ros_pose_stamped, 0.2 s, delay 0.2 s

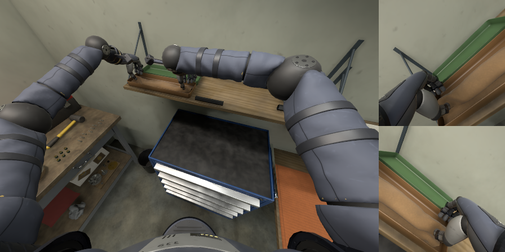R 681 23 1324, 21 -6 -98, 94 -26 22, 28, tips 15 25 124, 21 69 126, 4 68 125, -12 69 122, -28 71 109. L 768 272 1325, 24 1 -97, -90 38 -22, 29, tips 15 -25 124, 21 -68 125, 4 -69 125, -12 -69 121, -28 -71 109. Base. Head 0 49. Camera 129 0 1645, 66 0 -75, 0 -100 0
right_pose: {position: {x: 0.6810, y: 0.0229, z: 1.3243}, orientation: {x: 0.790, y: 0.603, z: 0.065, w: 0.090}}
right_gripper: {position: 0.0281}
right_thumb: {thumb_x: 0.0150, thumb_y: 0.0252, thumb_z: 0.1242}
right_index: {index_x: 0.0211, index_y: 0.0685, index_z: 0.1255}
right_middle: {middle_x: 0.0037, middle_y: 0.0681, middle_z: 0.1255}
right_ring: {ring_x: -0.0125, ring_y: 0.0690, ring_z: 0.1218}
right_little: {little_x: -0.0276, little_y: 0.0709, little_z: 0.1091}
left_pose: {position: {x: 0.7676, y: 0.2717, z: 1.3252}, orientation: {x: -0.554, y: 0.823, z: -0.065, w: 0.105}}
left_gripper: {position: 0.0286}
left_thumb: {thumb_x: 0.0151, thumb_y: -0.0250, thumb_z: 0.1242}
left_index: {index_x: 0.0211, index_y: -0.0685, index_z: 0.1251}
left_middle: {middle_x: 0.0038, middle_y: -0.0687, middle_z: 0.1251}
left_ring: {ring_x: -0.0121, ring_y: -0.0689, ring_z: 0.1214}
left_little: {little_x: -0.0275, little_y: -0.0707, little_z: 0.1088}
base: {forward: 0.0000, left: 0.0000, turn_left: 0.000}
head: {pan: 0.001, tilt: 0.849}

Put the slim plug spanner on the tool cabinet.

right_pose: {position: {x: 0.6719, y: 0.0191, z: 1.3547}, orientation: {x: 0.792, y: 0.600, z: 0.071, w: 0.093}}
right_index: {index_x: 0.0208, index_y: 0.0689, index_z: 0.1256}
right_middle: {middle_x: 0.0036, middle_y: 0.0681, middle_z: 0.1255}
right_ring: {ring_x: -0.0124, ring_y: 0.0690, ring_z: 0.1219}
right_little: {little_x: -0.0276, little_y: 0.0710, little_z: 0.1091}
left_pose: {position: {x: 0.7621, y: 0.2666, z: 1.3559}, orientation: {x: -0.554, y: 0.823, z: -0.067, w: 0.107}}
left_thumb: {thumb_x: 0.0149, thumb_y: -0.0248, thumb_z: 0.1245}
left_index: {index_x: 0.0211, index_y: -0.0683, index_z: 0.1251}
left_middle: {middle_x: 0.0038, middle_y: -0.0690, middle_z: 0.1252}
left_ring: {ring_x: -0.0121, ring_y: -0.0690, ring_z: 0.1213}
left_little: {little_x: -0.0275, little_y: -0.0708, little_z: 0.1088}
head: {pan: 0.001, tilt: 0.848}
